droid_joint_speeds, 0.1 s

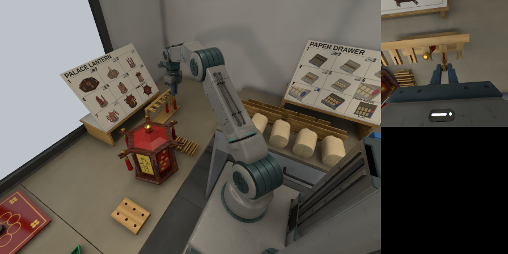R joints 35 52 -1 59 1 69 -35, 603 -383 953, 0 0 -100, -1 -100 0, 14. Torso joints 514. Base. Camera 101 339 1525, 34 -63 -70, -87 -49 1

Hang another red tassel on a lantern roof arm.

[0.00, -0.45, 0.01, 0.71, -0.01, -0.26, -0.06, 1.00, 0.000, 0.000, 0.000, 0.00]
